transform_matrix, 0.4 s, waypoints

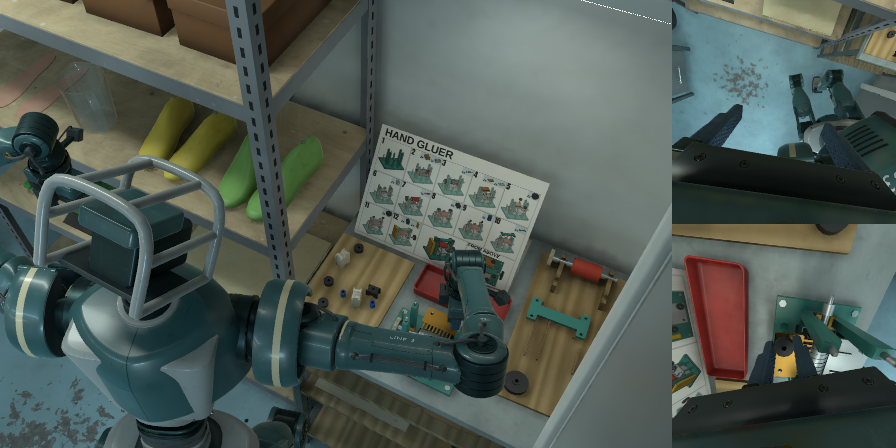R 297 -528 94, 0 0 -100, -100 0 0, 25. L 229 221 432, 0 0 -100, -34 -94 0, 110. Base. Camera -501 -402 1421, 61 10 -79, 14 -99 -2
right matrix: -0.002 -1.000 0.001 0.297 -1.000 0.002 -0.004 -0.528 0.004 -0.001 -1.000 0.094; gripper: 0.025
left matrix: 0.940 -0.340 -0.003 0.229 -0.340 -0.940 0.001 0.221 -0.003 0.000 -1.000 0.432; gripper: 0.110
base: 0.000 0.000 0.000

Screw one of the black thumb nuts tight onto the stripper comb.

right matrix: -0.570 -0.822 0.005 0.297 -0.822 0.570 -0.009 -0.528 0.004 -0.009 -1.000 0.094; gripper: 0.021
